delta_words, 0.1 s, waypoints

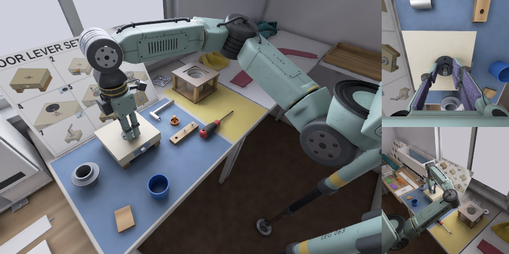R -173 417 355, 0 100 0, 72 0 -69, 32. Base. Camera 504, 3 75 67, 100 -4 0

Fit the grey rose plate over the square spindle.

R up 28 tipaway 0 open 1 B500500500
